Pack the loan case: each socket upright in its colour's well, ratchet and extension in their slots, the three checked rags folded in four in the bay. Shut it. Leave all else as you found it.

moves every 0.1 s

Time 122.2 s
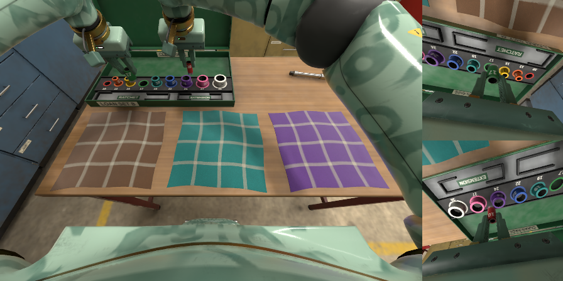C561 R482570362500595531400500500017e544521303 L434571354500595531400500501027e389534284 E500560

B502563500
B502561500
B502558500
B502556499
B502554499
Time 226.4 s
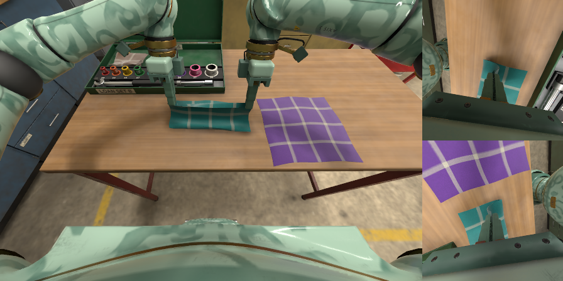C561 R528579324499595470495470405003e590526301 L471579327498596471505529596003e413536301 E500560

R503517520495500500500 L500516522495500501500
R502519518497500500500 L501517518497500500500
R500519516498500500500 L501518514498500500500
R499517513 L500517511
R500515510 L500515510
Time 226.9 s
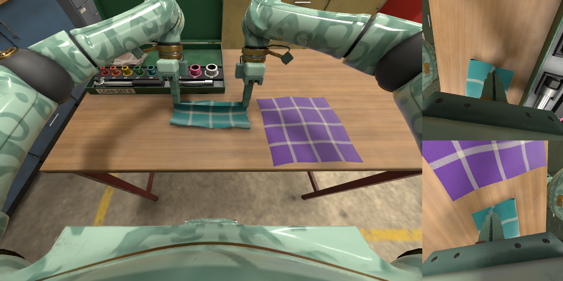C561 R529588334499593464495464407003e582533304 L471588336498594465505535593003e422541304 E500560

R500511507 L500511506
R500506503501500500525 L500507503501500500526
R500502501 L499503501
hold
hold
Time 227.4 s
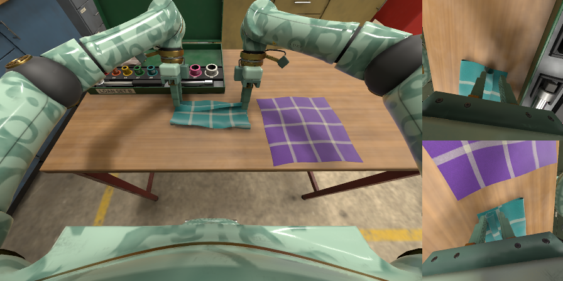C561 R529591336499594465495465406028e581535305 L471591338498594465505535594029e424544304 E500560

R500500499
hold
hold
R500499501 L501500501
R500498504 L501500503501500500500
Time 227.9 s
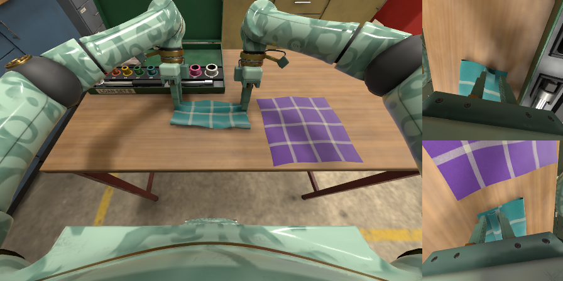C561 R529591336499594465495465406028e581535305 L471591339498594465505535594029e424544304 E500560

R499497507502500500500 L501498507503500500500
R499495509504500500500 L501495510504500500500
R499491508507500499500 L501491509506500500500
R500488506508500499500 L500488507508500500500
R499485504509500500500 L500484504509500499500
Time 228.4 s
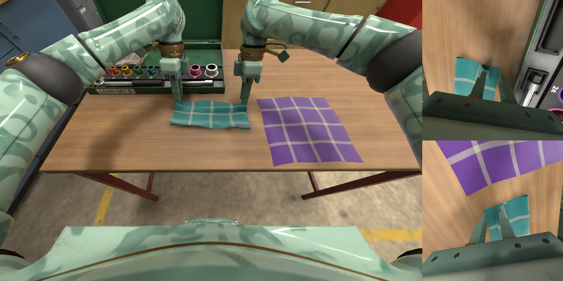C561 R528588340499596473495473404028e581533305 L471588343498596474505527596029e424542304 E500560

R499484502509500500500 L501482502509500499500
R501481501510500499500 L500481499510500500500
R501480500510500499500 L500480497510500500500
R501483499509500500500 L499484497508500499500
R499488499506500500500 L500489499506500499500e494500498
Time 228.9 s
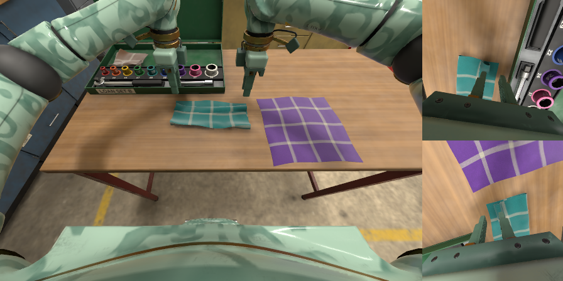C561 R528579341500599490495490401028e586528303 L472579343499600490505510599029e418538303 E500560

L500494500
R500498500
hold
hold
hold
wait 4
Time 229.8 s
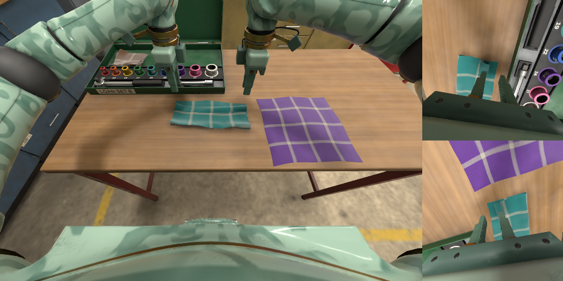C561 R528578341500600492495492400028e586527303 L472578343499600493505507600029e417539303 E500560

R499503495501500500495 L501503495500499500494
R498508489501499500480 L502508489500499500480
R495516480500498500500 L504516479500498500500
R493521475500498501495 L505521472501498500493
R494522478501498501500 L504523475500498500500
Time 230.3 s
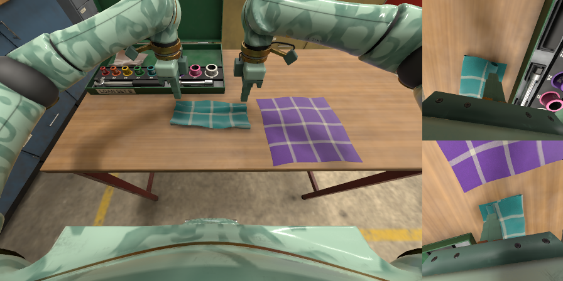C561 R527584334500600492497492400000e589530302 L473584336499600493503507600000e414543301 E500560

R496520486 L503522482500498500500
R498516494 L502518491
R500511498 L501513497
R501506500 L500507500
R501504499 L500504500
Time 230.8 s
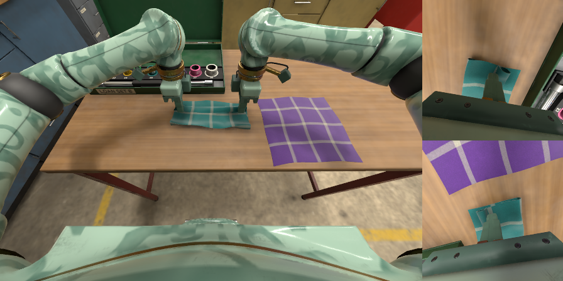C561 R526592331500600493498493400000e590535301 L474592331499600493501507600000e412549299 E500560

hold
hold
hold
R500500500 L501499500
R500500501
R499501503 L500500502500500499500
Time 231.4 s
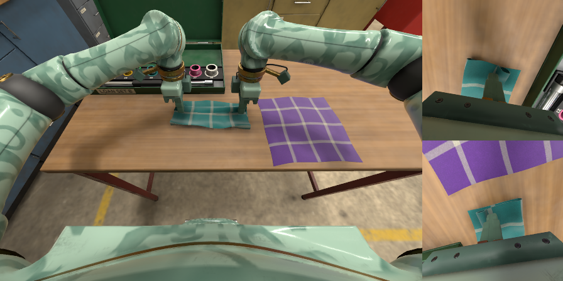C561 R526593331500600493498493400000e590535301 L474593332499600493501507600000e412549300 E500560

R498501504499500499500 L500500504
R499501505 L500500506
R500500506 L501499506500501500500
R501500506 L501499506
R500499507 L500499506
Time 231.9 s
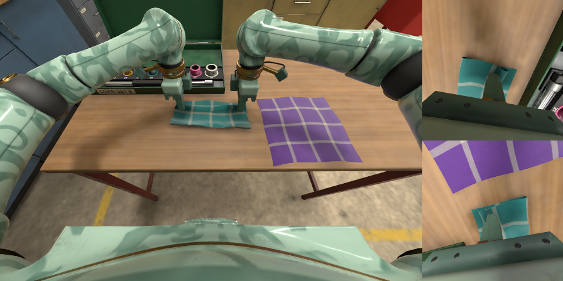C561 R525593334500600492498492400000e588536302 L474593335500600493502507600000e414549300 E500560

R500499508 L500500507e505504501
R500499508 L500500507
R500500507 L501500507
R500499507 L500499507
R499500507 L500499507
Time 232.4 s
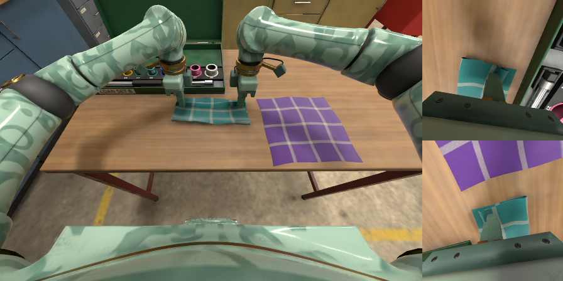C561 R525593338500600492498492400000e586536303 L474593338500600493502507600000e416550301 E500560

R499500507 L499499506
R500500507 L499500506
R500499506 L499500506500500500500
R500499504 L500500505
R500499503 L500500503
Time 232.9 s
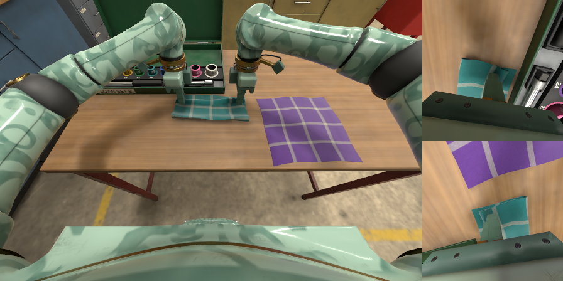C561 R525593341500600492498492400000e584536304 L474593342500600493502507600000e418550301 E500560

hold
L500499500
R500500500
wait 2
R500500498506500500500 L500500498505500500500
R500500496511500501514 L500500497510500500514
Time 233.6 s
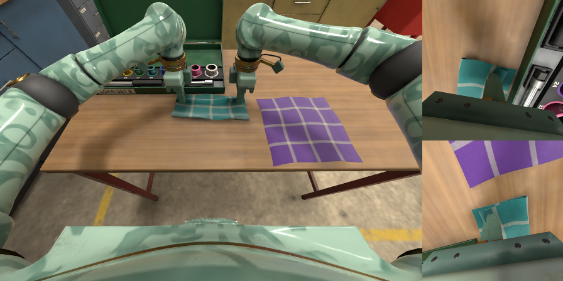C561 R525593342501600495498495400000e585536303 L474593342500600495502505600000e417550301 E500560

R500499494512500501508 L499499496512500500508
R500499495512500500507 L499499496512499500507
R499500495512500499500 L499500496512500500500
R499501495512500499506 L500501495512500500504
R500501495510500500500 L500501495510500500500
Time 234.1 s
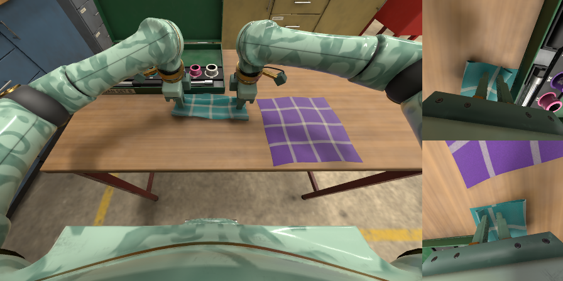C561 R525593340501598517498517402018e591537301 L474593340500599517502483599018e411554298 E500560

R500501496507500500506 L500500495507500500506
R500500496 L501500495
R500500495499500500507 L501500494500500500507
R500500494497500500500 L500500494497500500500
R500500494497500500509 L500500494496500500508
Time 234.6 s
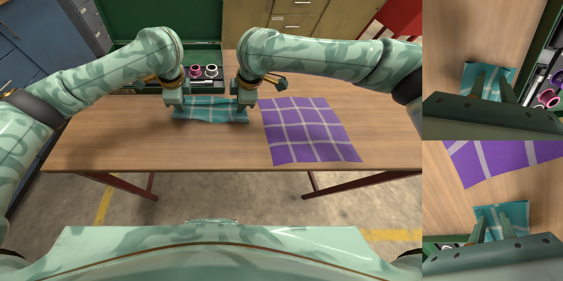C561 R525593338500598522498522402031e593537300 L474593338500598522502478598031e409555297 E500560

R500499494497500500500 L500500494497500500500
R500500493497500500508 L500500494498500500509
R500500494 L500500494498500500500
R500500495498500500508 L500500494498500500508
R500500495 L500499494498500500500
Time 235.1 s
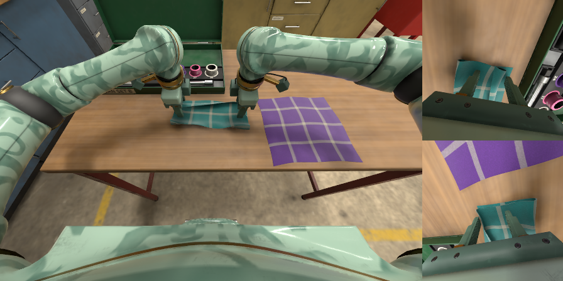C561 R525593335500598518498518402055e593536300 L474593335500598517502483598055e409553297 E500560

R500500494498500500508 L499500494499500500508
R500500494 L499499494499500500500
R500501495499500500508 L500500494499500500507e500503500
L501500497499500500500
R500501498
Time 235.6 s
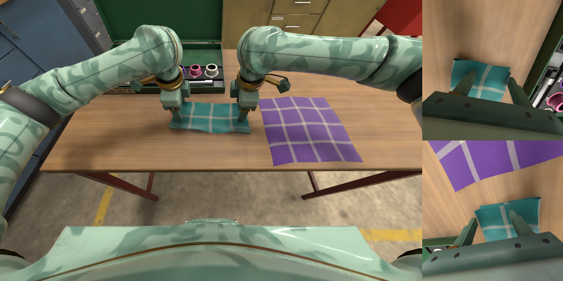C561 R525593332501599516498516401070e593535300 L474593332500599515502485599070e408553297 E500560

L500500500
hold
hold
R499499500499499501497 L500497500500500500497
R499495501498499501494 L500495501499500500494
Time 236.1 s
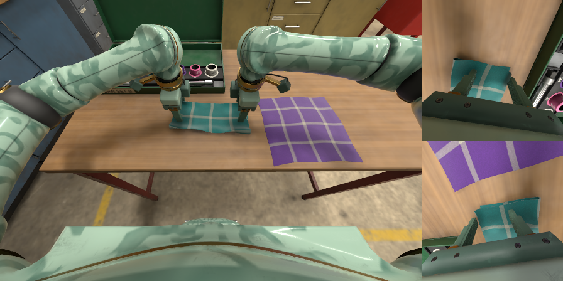C561 R525593332500599515498515401067e593535300 L474592332500599515502485599067e408553297 E500560

R499489503497499500500 L500490502498499500500
R499484504496498500497 L500486501496498500497
R499482505495495500500 L501483496495495500500
R499482506495491500497 L502483491495491499497
R499486505496487501500 L505487483495487499500
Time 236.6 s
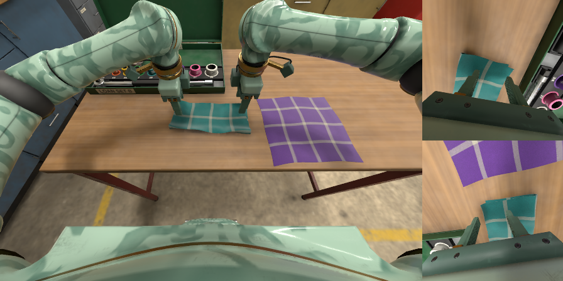C561 R524585334499600507506507400058e591531301 L474586331500600508494492599058e409546299 E500560

R498490504496484501496 L507491477496484498497
R498494503497483501500 L508493475497483498500
R497496502498482501497 L508494474498483498497
R497496501498482501500 L510495474498482498500
R496497500498482501497 L513496474498482497497e502492501
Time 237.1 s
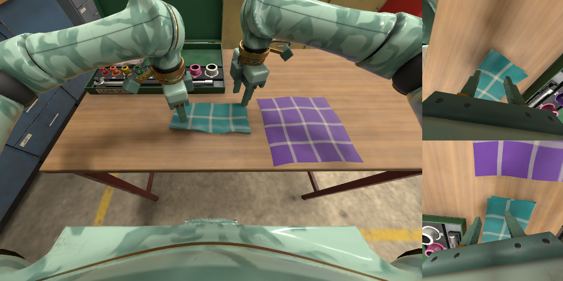C561 R523582336496600501536502407051e589533302 L479582319501600504465497593052e408538299 E500560

R495497499498483501500 L514497475499483497500e504493502
R495497498499483501497 L514497475500483498497e506492503
R494498496499482501500 L514497475500482498500
R493498495499482501497 L514497476500482498496
R492499494498482501500 L515498477500483498500
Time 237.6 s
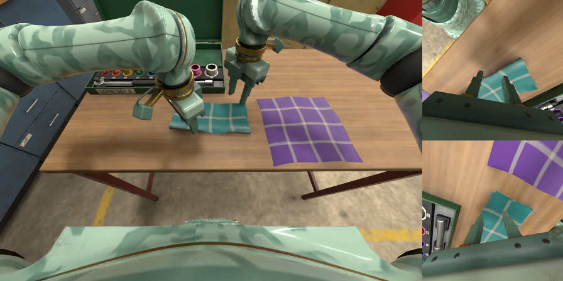C561 R520581335495600496564501423042e586535303 L486581307504600505437499577042e412533301 E500560

R492499493499483501500 L517499479500483498500
R491500492499483501500 L518499480501482499500
R490499491499483501500 L517499482501482499500
R489499488499482501500e491507502 L516500483501483499500
R489499486499482501500e492507502 L515500485501483498500e519491504
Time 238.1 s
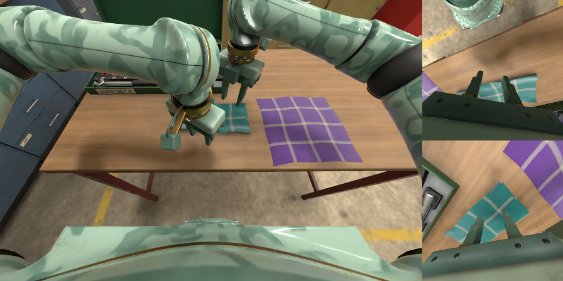C561 R515581331495600492585500447042e583537304 L495581297504600508416499554042e421526303 E500560

R490500484498482501500e493505502 L516500486502482498500e520491503
R491500484498483500500e495504501 L516501486501482499500
R492500482498483500500 L516501488501483499500
R492502481499482501500 L516502489502483499500
R492502480499483501500 L514502491502483499500
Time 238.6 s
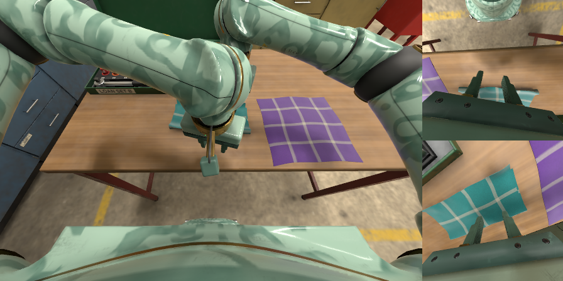C561 R510581322497599488597500476042e580540305 L503582291503599512403500524042e432520305 E500560

R493502480498484500500 L513502492501484499500
R495502484498488500500 L509501494501488500500
R497502489499492500500 L506501496501492500500
hold
L501500498
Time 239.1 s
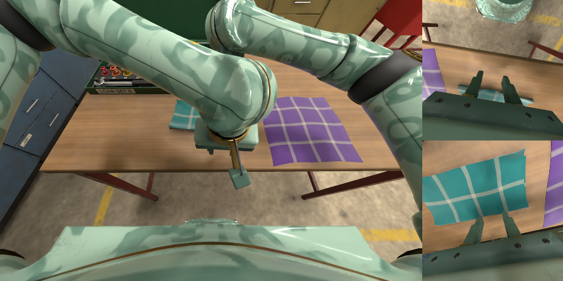C561 R508582315499599486600500495042e578541305 L507583288500599514400500505042e440516304 E500560

hold
hold
hold
B502500500
B506502500
B510504501
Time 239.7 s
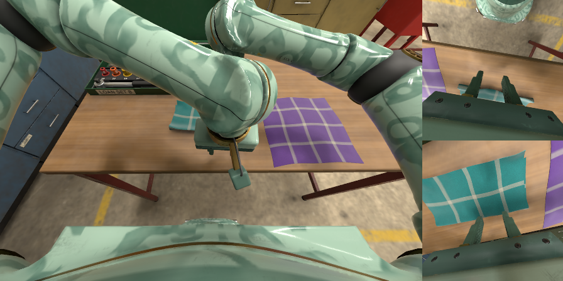C561 R508582316499599486600500495042e578541305 L507583288501599514400500506042e440516304 E500560

B513505501
B516505501
B519506501
B521508501
R499500500 B522508502
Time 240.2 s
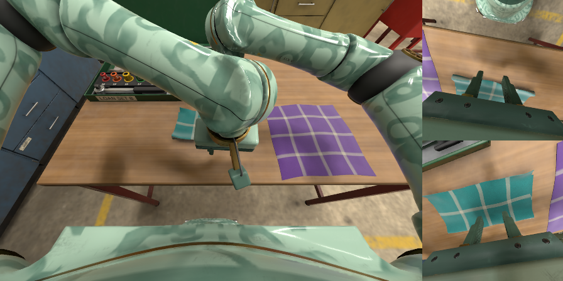C561 R508582315499599486600500495042e578541304 L507583288501599514400500506042e440516303 E500560

B522508502
B521507501
B519507501
B516506501
B513505501
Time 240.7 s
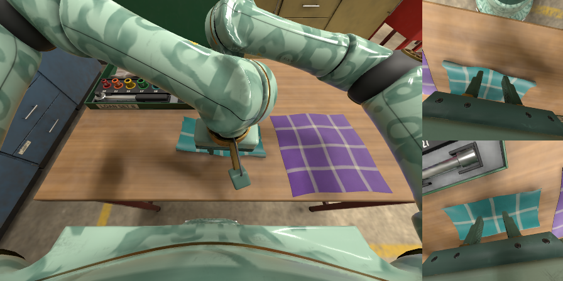C561 R508582315499599486600500495042e578541304 L507583288501599514400500506042e440516303 E500560

B510503501
hold
hold
hold
hold
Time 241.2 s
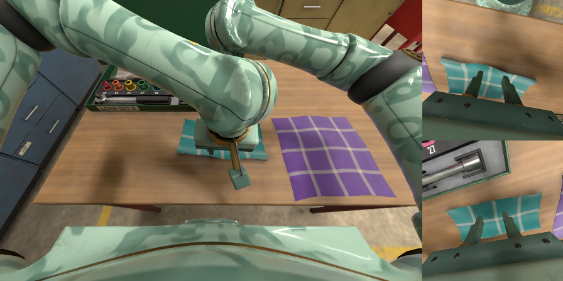C561 R508582315499599486600500495042e578541305 L507583288501599514400500506042e440516304 E500560

hold
R502507500 L501507501
R504514499500501500500 L502514502
R504520499 L502519503500501500500
R502520499 L501520503
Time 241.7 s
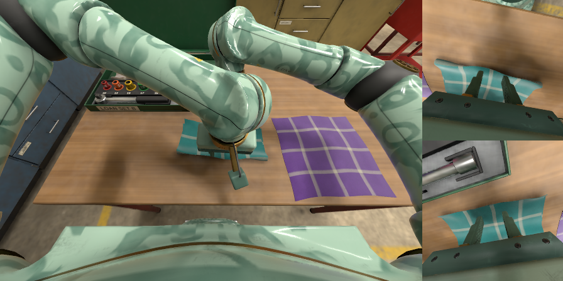C561 R509589315499599486600500494042e579545304 L508589289501599514400500507042e440519305 E500560

R500517499 L499518501
R500513499 L499513500
R500509500 L500508500
R500506500 L501505500
R499504499 L500503499
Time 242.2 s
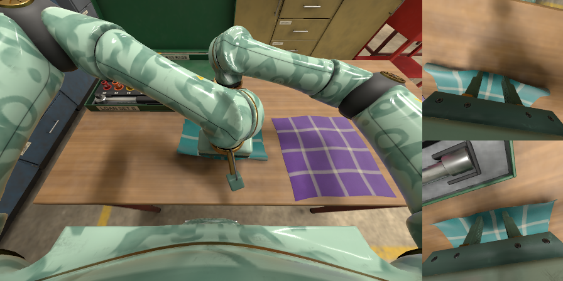C561 R509594315499599486600500494042e579550303 L508594290501599514400500507042e441524306 E500560

R500502499 L499502499
hold
hold
R500502499500500500490 L500501500500500500490
R500502499500500500490 L500501500500500500490
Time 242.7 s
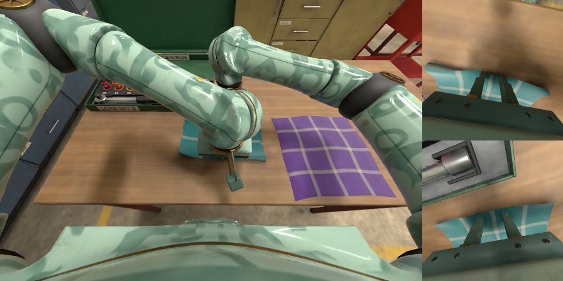C561 R509594315499599486600500494033e579550303 L508595290501599514400500507032e441525306 E500560

R500502500500500500490 L500501500500500500490
R500502500500500500490 L500501500500500500490
R500502499500500500490 L499501500500500501490
R500502499499500500490 L499501500500500501490
R500502499499500500490 L500501500500500500490
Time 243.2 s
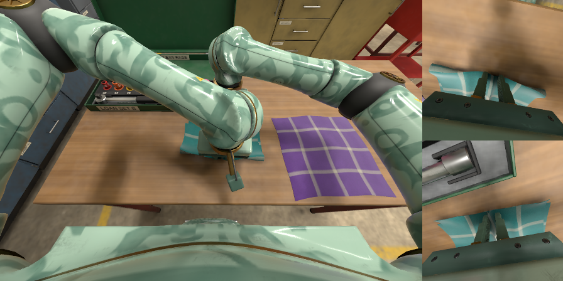C561 R509594316499599486600500494013e579550303 L508595290501599514400500507022e441525306 E500560

R500502500500500500493
R500502500500500500494 L499501500
R501502499500500500495
L499501500500500501490
L500501500500500501494
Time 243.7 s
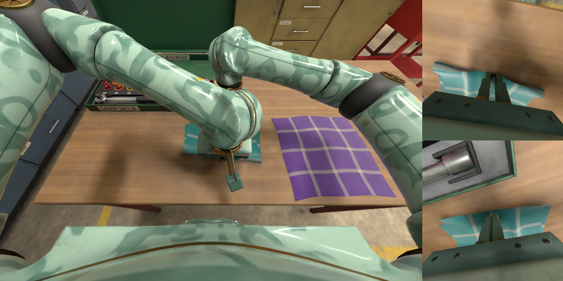C561 R509594315499599487600500494003e579550303 L508595290501599514400500507005e441525306 E500560

L500501500500500500494
R500502500
hold
hold
L500501500500500501490
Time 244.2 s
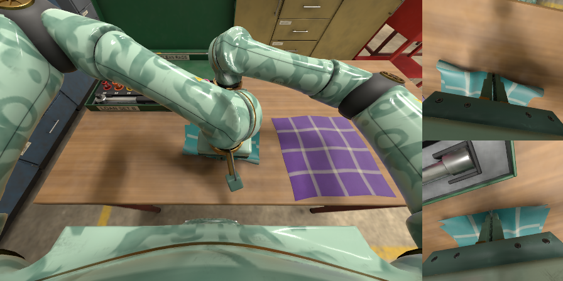C561 R509594316499599486600500494003e579550303 L508595290501599514400501507004e440525306 E500560

Le500504501
hold
hold
hold
R500497499500501499500 L500495500
R500491499 L500489500
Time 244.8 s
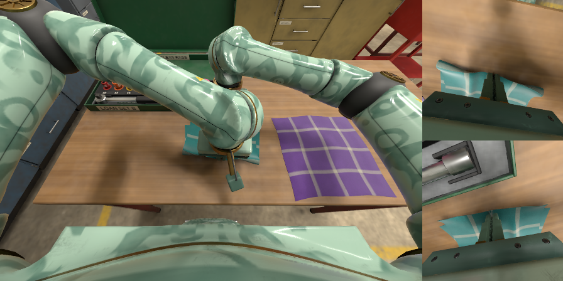C561 R509594315499599486600500494003e579549303 L508594289501599514400500507004e441525306 E500560

R500483499 L500481500500500499500
R501477499 L500476500
R501475501 L501474500
R500476502 L501476500
R500476501 L501477499
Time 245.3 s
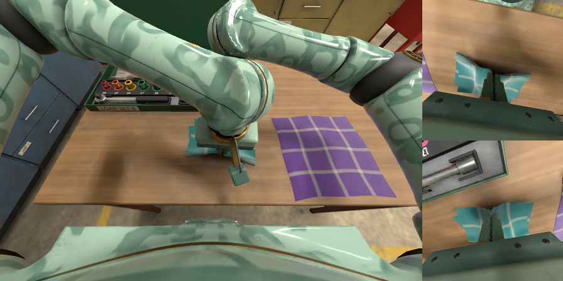C561 R509583316500599486600499493003e579541305 L508583290502599514400501507004e439516304 E500560

R501475499 L500477499e499486496
R501475498499501500500 L499477499500501500500
R500476498499502500500 L499477500
R499476499500502500500 L499476500500502500500
R500475500500503500500e500482499 L499476500500503500500
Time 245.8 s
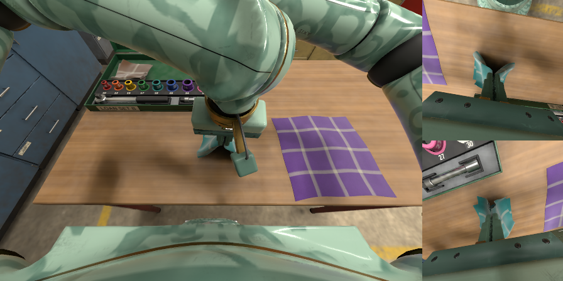C561 R510571315499599486600499491003e579530305 L508571290502599514400501508004e437508302 E500560

R501475500500503500500e499484499 L499476500500503500500
R501477500500503500500 L499478500500503501500
R500482500500502500500 L498483499
R500488500500502500500 L498488499500502500500
R500494500
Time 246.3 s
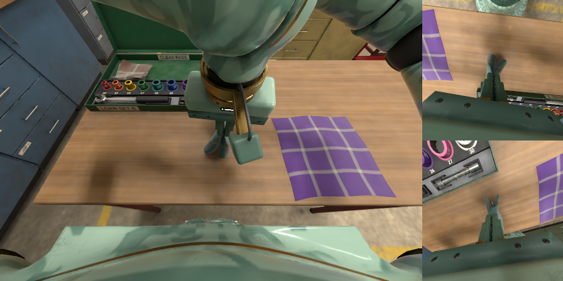C561 R510561316498599486599500487003e579523304 L507561290502599514401500513004e435502299 E500560

L500498500
hold
L500499499
hold
hold
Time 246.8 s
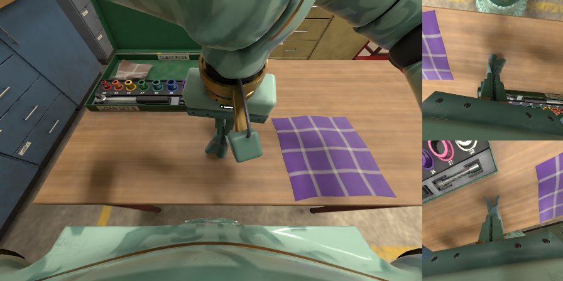C561 R510560316498599486599500486003e579522304 L507560290502599514401501513004e435502299 E500560

hold
hold
hold
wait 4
R501497500500502500500 L499496501500502500500
R503494502500505500500 L497492502500505501500
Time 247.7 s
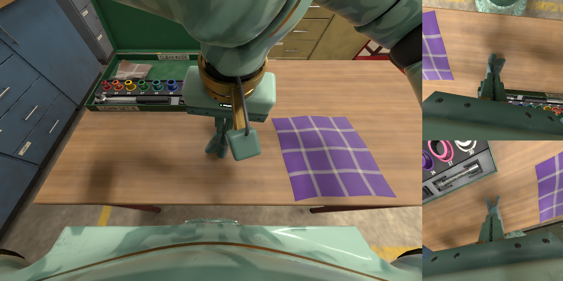C561 R510559316498599486599500484003e579522304 L507559290503599513401500515004e435502299 E500560

R506492504501510500500 L494490505500510501500
R508491505501514501500 L493489508500513501500e490509503
R508489507500516501500 L493489511501516501500e490510503
R507488508500517501500 L493489513501517502500
R506488509501517502500 L493489515501517502500
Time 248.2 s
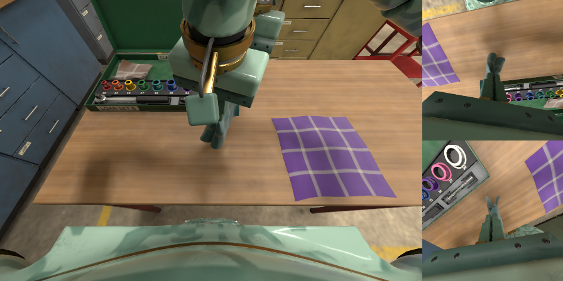C561 R514554319493599488591501459003e583518302 L503554295504599513409498540004e430504300 E500560

R505489509502517502500 L493489516501517502500
R504490511502517503500 L493490518502517503500
R504491512502517503500 L492491521502517503500
R504492512502517503500 L492492522502517503500
R504493513502516503500 L492495522503516503500e496514504
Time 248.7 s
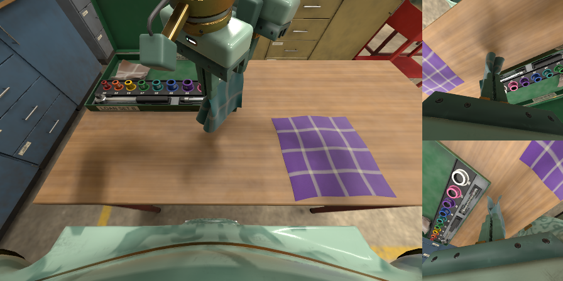C561 R516550326485599494574507434003e588515300 L499549306504599515425493566004e426508301 E500560

R503495513503516503500 L493496524504516503500
R503496513504517503500 L494497526504517503500
R503497513504517502500 L494497527504517503500
R501498514504516503500 L494497526504516503500
R499500515504516503500 L492498526505516503500
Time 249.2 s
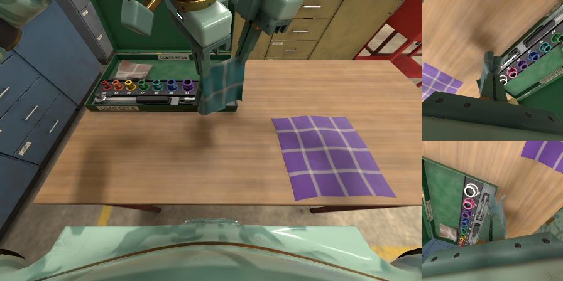C561 R517548333480598506551515416003e590514299 L496548320504598520449485584004e425515302 E500560

R498500515505516503500 L491499527506516503500
R498499515506516502500 L490500528506516502500e498523504
R497499516507516502500 L490500530507516502500
R496499518507516502500 L490500531507515502500
R496499519508515503500 L491500532508515502500
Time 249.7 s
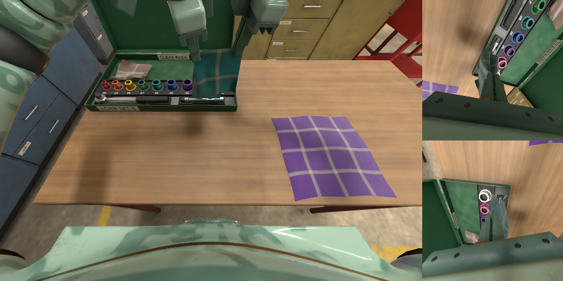C561 R516548342480596522524526407003e590514299 L490548335507596529475474593004e423526304 E500560

R495498521509515502500 L492500532509515502500e498518501
R494499523510515501500 L493500534510514502500
R493499528511513501500 L494498539511513501500
R493499533512511501500 L496498544512511500500
R496500540512507501500 L498499547514507500500
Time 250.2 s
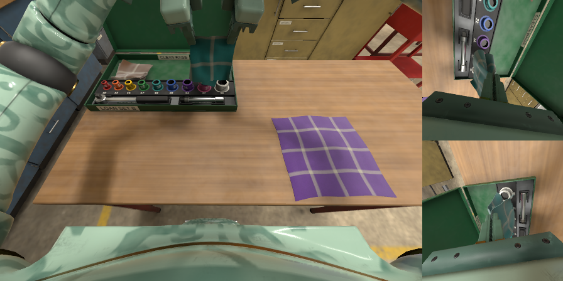C561 R512548357485589543502543410003e585514301 L487548355513590543498457590004e426538305 E500560

R499501545513504500500 L499500548514503500500e523528500
R501502546514501500500 L499501547514501500500
R501503544513500500500 L499501546514500500500
R501504542512500500500 L498502546513500500500
R501504542512500500500 L498504545512499500500
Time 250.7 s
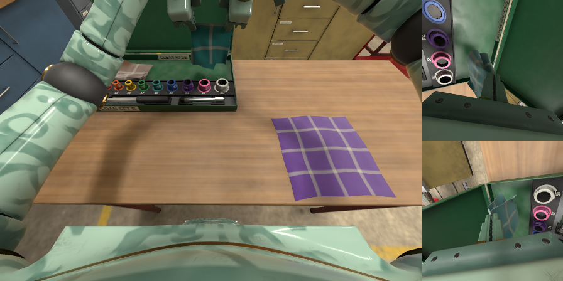C561 R512550380486579560500561421003e578521304 L486550380513579560500440580004e435547305 E500560

R501505540511500500500 L499504542512500500500
R502505536510500500500 L500503536511500500500
R502503527507500500500 L500501526508500499500
R502501516505500500500 L501500515505499499500
R502499507 L500498507
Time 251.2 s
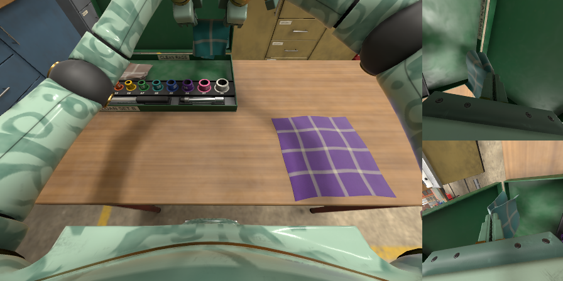C561 R512552394486570570500570429003e571526306 L486552394513571569500430572004e438546305 E500560

hold
L500497500501500500500
L500498499
hold
hold
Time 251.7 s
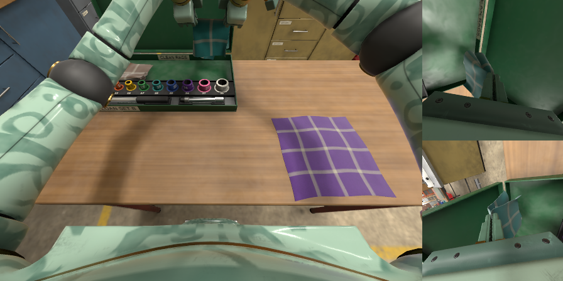C561 R513552395486570570500571429003e571526306 L486552395513570570500430571004e439546305 E500560

hold
hold
hold
hold
hold
